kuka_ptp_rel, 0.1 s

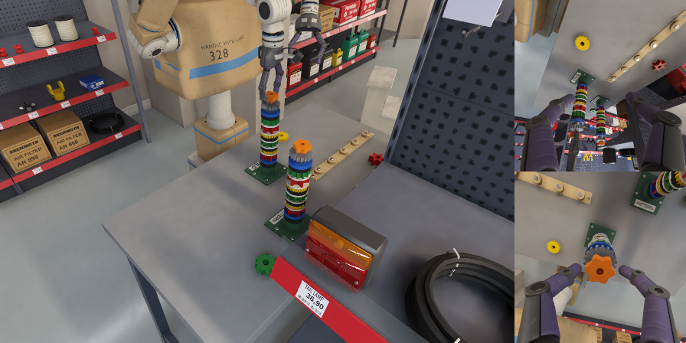R joints 143 1 -130 90 -51 53 -108, 395 -116 301, 0 0 -100, 27 -96 0, 54, tips 0 -36 146, 0 35 147. L joints 133 47 -93 141 -64 19 55, 310 158 307, 29 -37 -88, 78 62 0, 74, tips 0 46 146, 0 -45 147. Torso joints 579. Base. Camera 987 -782 754, -53 55 -65, 71 70 1

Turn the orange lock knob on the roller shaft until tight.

R: PTP_REL {A1 -0.06, A2 0.24, A3 0.37, A4 0.02, A5 -0.47, A6 -0.19, A7 -5.31}
R: GRIP(54.1)
L: PTP_REL {A1 0.11, A2 -0.01, A3 0.06, A4 -0.08, A5 -0.03, A6 0.17, A7 0.00}
